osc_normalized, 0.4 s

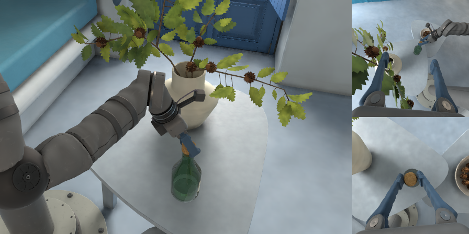R 487 -292 671, 46 -1 -89, -1 -100 1, 38. L 479 55 976, 26 -72 -65, -94 -33 0, 124. Camera 137 -844 1318, 37 67 -64, 89 -45 4

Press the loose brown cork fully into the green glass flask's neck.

[0.001, 0.001, 0.024, 0.000, 0.000, 0.000, 0.54, 0.000, -0.001, 0.000, 0.000, 0.000, 0.000, -1.00]
